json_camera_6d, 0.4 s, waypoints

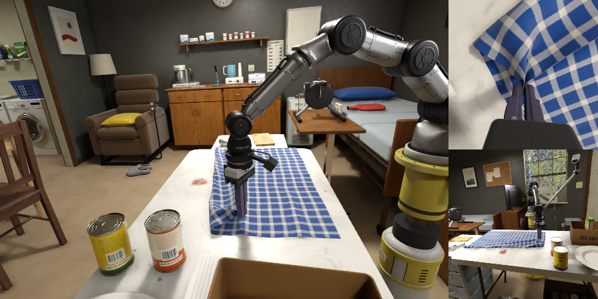R 47 165 632, 6 94 34, 59 -31 75, 3. Camera 419, -6 -94 -34
{"arm": {"position": [0.047, 0.165, 0.632], "rotation": [-0.806, -0.154, 0.571, 0.588, -0.311, 0.747], "gripper": 0.003}}

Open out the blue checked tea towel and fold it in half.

{"arm": {"position": [0.031, 0.140, 0.623], "rotation": [-0.822, -0.155, 0.548, 0.568, -0.301, 0.766], "gripper": 0.001}}
